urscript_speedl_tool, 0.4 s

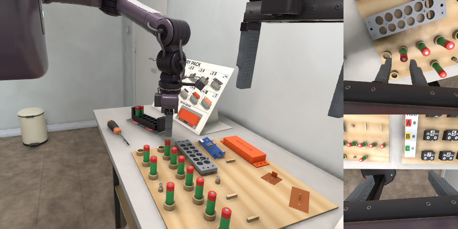R 133 56 259, 0 100 0, 50 0 -86, 110. L 3 284 653, 0 100 0, 0 0 -100, 36. Base. Camera 389, 2 34 94, 100 -5 0

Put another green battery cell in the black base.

speedl(in_tool([0.000, -0.001, -0.001, 0.00, 0.00, 0.00]), a=5) # right
rq_move(0) # right
speedl(in_tool([0.005, 0.018, 0.001, 0.00, 0.00, 0.00]), a=5) # left
rq_move(172) # left
set_base([0.000, 0.000, 0.000])
